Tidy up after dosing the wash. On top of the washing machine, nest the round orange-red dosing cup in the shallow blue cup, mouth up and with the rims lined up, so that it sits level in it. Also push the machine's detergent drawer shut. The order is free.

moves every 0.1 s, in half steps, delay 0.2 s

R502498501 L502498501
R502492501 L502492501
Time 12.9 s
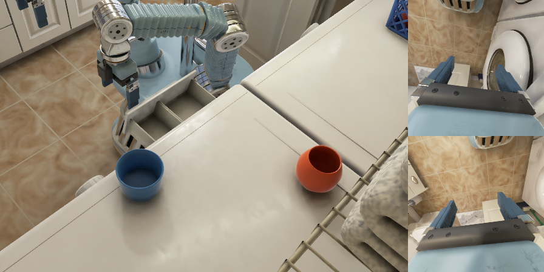C553 R390702502499600502571502430094e431670567 L465704429501600501571500430094e530672468

R502478501e499482497 L502478501e498482499
R501460503e501464498 L501460503e498464499
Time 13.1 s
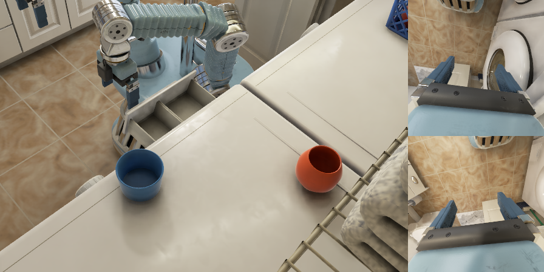C553 R390702502499600502571502430094e431670567 L465704429501600501571500430094e530672468

R501446503e499452497 L501446503e498452499
R502444501e500454496 L502444501e496454500
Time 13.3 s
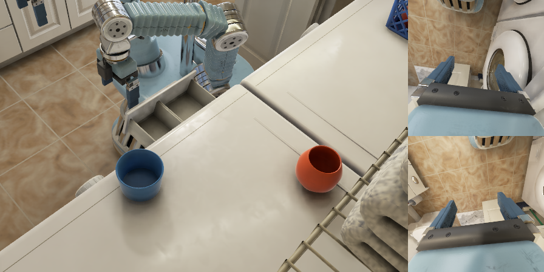C553 R390700502499600502571502430094e431669567 L465701429501600501571500430094e529671468

R500446500e500454496 L500446500e496456500
R502450501e499454497 L499450502e498454499
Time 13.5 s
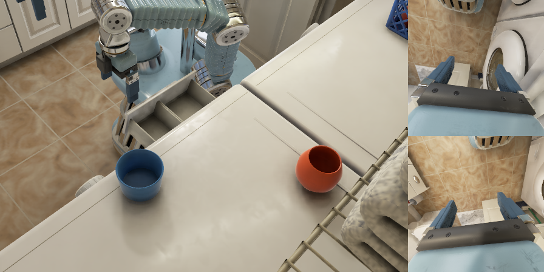C553 R390694502499600502571502430094e431665567 L465696430501600501571500430094e529666468

R502460501e499454502 L502460501e503454499
Re500466504 L502476501e504466500
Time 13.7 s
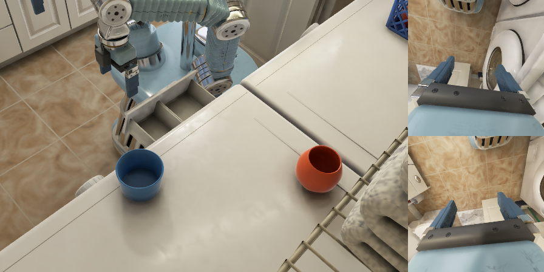C553 R390689502499600501571502430094e431660566 L465691429501600501571500430094e529662468

R502490501
hold
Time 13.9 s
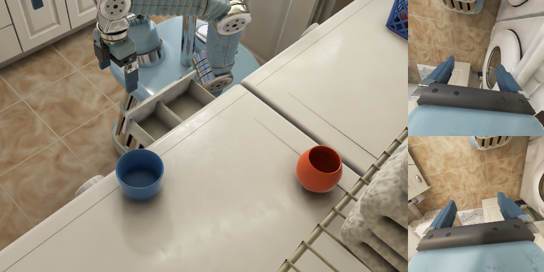C553 R390686502499600502571502430094e431656566 L465687429501600501571500430094e529657468

R501496503
hold
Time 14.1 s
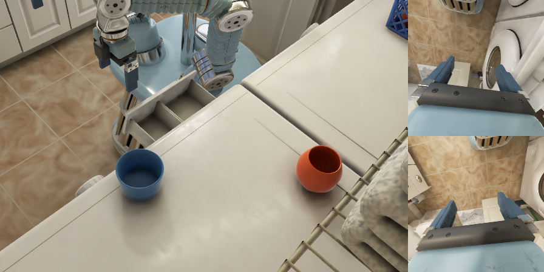C553 R390686502499600502571502430094e431653567 L465687429501600501571500430094e530655468

hold
L502498501500502500460
L502498501498502499460
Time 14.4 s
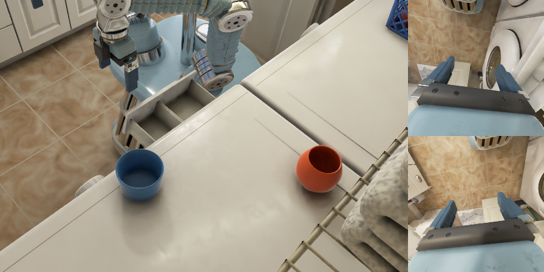C553 R390686502499600502571502430094e431654567 L465687429501600501571500430094e530655468

L504496500499504497460
L504496500499508495460
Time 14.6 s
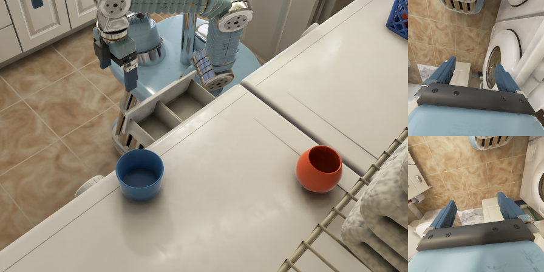C553 R390686502499600502571502430094e431653567 L465687429501600501571500429082e530655468

L507496500500512493460
L507496500499514490460
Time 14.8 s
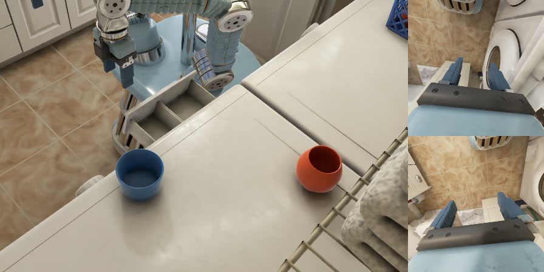C553 R390686502499600502571502430094e431653567 L465687429502600500570499428053e530655468

L510496499499516490469
L513496498498520487500
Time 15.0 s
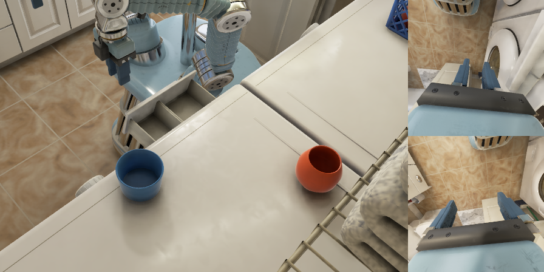C553 R390686502499600502571502430094e431653567 L466687429505600500566497425024e529655467

L514494497498522485500
L514494497499526483500
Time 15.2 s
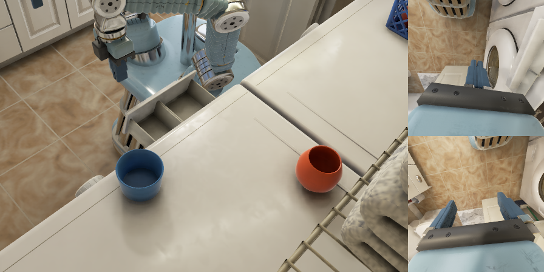C553 R390686502499600502571502430094e431653567 L467687429509600499562494421000e528655467

L515494498497528482500
L518494497497530482500
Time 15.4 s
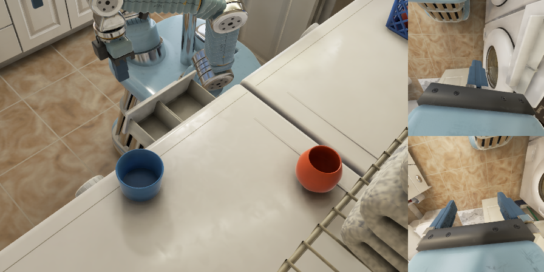C553 R390686502499600502571502430094e431653567 L468687428514599498555490417000e526655467

L519492495496530479500
L516494493496530479500e481498508
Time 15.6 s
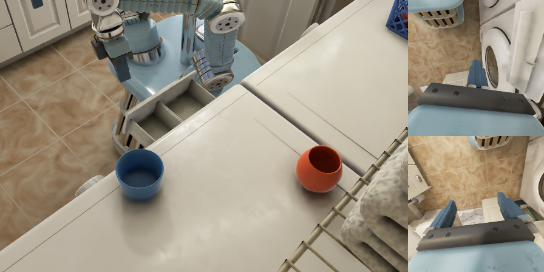C553 R390686502499600502571502430094e431653567 L469686428520598495546486412000e525656466

L516494493496530479500e480494521
L517494494498532480500e482492526
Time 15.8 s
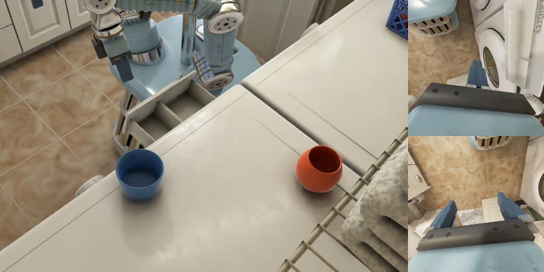C553 R390686502499600502571502430094e431653567 L470686427526596492535483408000e524656466

L517492494498532480500e486494524
L517492494498530480500e489494519
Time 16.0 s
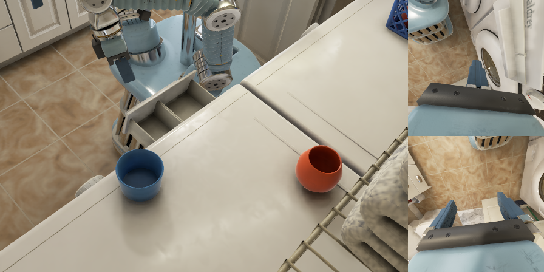C553 R390686502499600502571502430094e431654567 L472685426531594488524480405000e522655468

L516492493496530479500e492496514
L516492493496530479500e497496510
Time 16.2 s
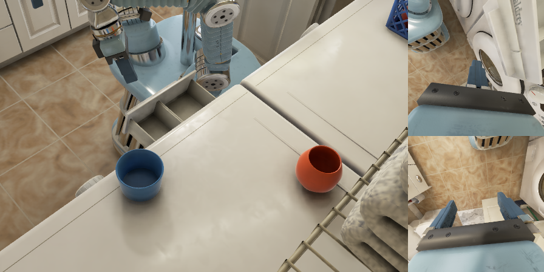C553 R390686502499600502571502430094e431654567 L473685425536592484512478403000e521654471

L516492493496532479500
L516492493496532479500
